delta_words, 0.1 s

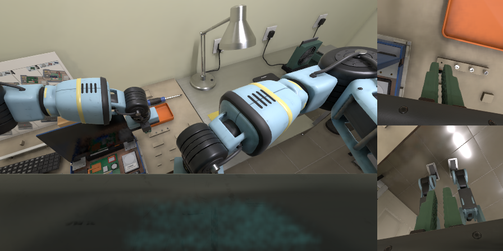R 22 445 120, 0 100 0, 100 0 0, 11. L -180 536 361, -8 98 16, 91 0 42, 7. Base. Head 0 54. Camera 1417, 0 81 58, 100 0 0

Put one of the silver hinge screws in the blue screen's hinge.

R right 0 L left 21 up 17 near 33 tipaway 0 close 7 B500500500 E500500
